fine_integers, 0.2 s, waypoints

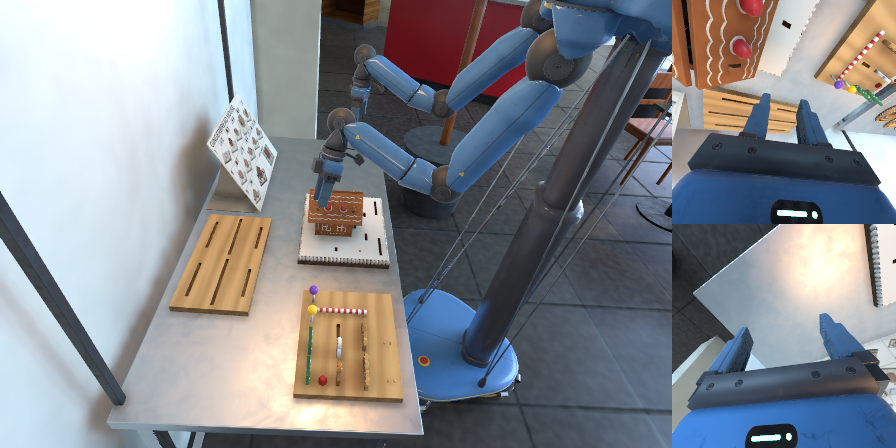R 583 -255 240, 0 0 -100, 0 100 0, 94. L 535 264 213, 9 35 -93, -55 80 25, 38. Base. Camera 243 1095 872, 21 -73 -65, -94 -33 7
58343,-25478,23954,-1,31390,2,9400,53493,26444,21262,-8240,27986,4693,3808,0,0,0

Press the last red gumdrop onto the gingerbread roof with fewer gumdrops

58362,-25495,23933,0,31390,-5,9400,51707,31233,20243,-7514,28843,4626,3808,-8,4,4
